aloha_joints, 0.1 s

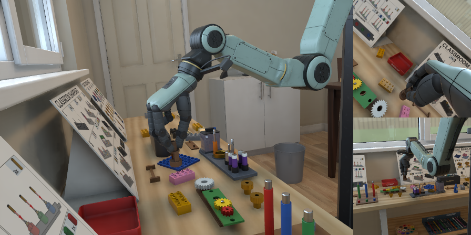R joints 5 19 96 0 -79 0, 693 -33 128, -1 0 -100, 100 -9 -1, 1, tips 19 44 148, 31 69 150, 8 60 148, -13 52 67. Torso joints 624. Base. Camera 955 542 325, -42 -88 -21, -89 45 -9
[0.084, 0.333, 1.684, -0.004, -1.383, 0.001, 0.01, 0.019, 0.044, 0.148, 0.031, 0.069, 0.150, 0.008, 0.060, 0.148, -0.013, 0.052, 0.067, 0.624, 0.000, 0.000, 0.000]

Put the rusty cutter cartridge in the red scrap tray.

[0.048, 0.404, 1.564, -0.019, -1.324, 0.029, 0.00, 0.022, 0.055, 0.145, 0.029, 0.059, 0.146, 0.008, 0.060, 0.147, -0.013, 0.052, 0.067, 0.624, 0.000, 0.000, 0.000]
